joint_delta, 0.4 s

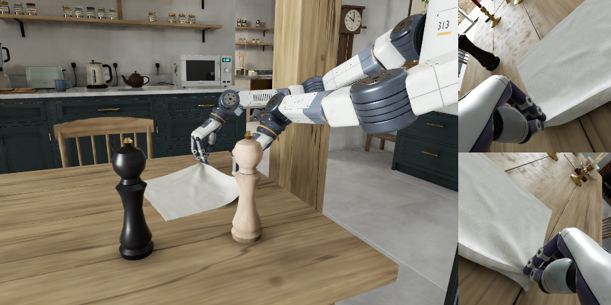R joints 41 46 -35 63 73 -53 -28, 654 -413 49, 1 1 -100, 92 40 2, 0, tips 13 49 122, 22 49 125, 1 51 126, -13 47 122, -27 49 110. L joints 64 -18 -92 56 29 -87 100, 556 -177 55, 1 0 -100, -94 -34 -1, 0, tips 13 -42 125, 22 -49 125, 5 -51 125, -13 -47 122, -28 -49 109. Torso joints 700. Base. Camera 710 629 365, -13 -95 -27, -99 13 0

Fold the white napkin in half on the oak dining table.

R500500500501500500500500t505524487i496484492m503489494r500500500 L500500500500500500500501t506469484i496518491m500509495r500499500l500499500 B500500500
